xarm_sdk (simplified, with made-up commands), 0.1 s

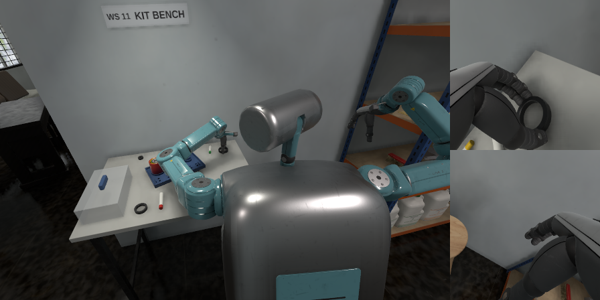R 415 -386 223, 0 0 -100, 100 0 0, 96, tips 15 -12 123, 21 106 124, 4 106 125. L 696 160 16, 0 0 -100, -100 8 0, 50, tips 15 -13 124, 24 -77 125, 6 -78 125. Base. Camera -272 187 616, 85 -3 -53, -6 -100 -4
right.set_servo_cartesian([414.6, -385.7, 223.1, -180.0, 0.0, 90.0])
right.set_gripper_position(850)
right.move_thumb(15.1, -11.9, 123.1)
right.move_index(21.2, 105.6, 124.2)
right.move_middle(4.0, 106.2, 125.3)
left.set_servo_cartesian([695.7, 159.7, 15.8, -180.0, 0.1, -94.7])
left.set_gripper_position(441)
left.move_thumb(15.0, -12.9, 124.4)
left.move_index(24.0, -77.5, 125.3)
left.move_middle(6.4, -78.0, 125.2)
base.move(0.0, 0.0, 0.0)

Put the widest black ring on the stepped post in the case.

left.set_gripper_position(303)
left.move_thumb(15.0, -20.9, 123.4)
left.move_index(23.0, -72.5, 124.3)
left.move_middle(6.4, -73.0, 124.2)
base.move(0.1, 0.0, 0.0)
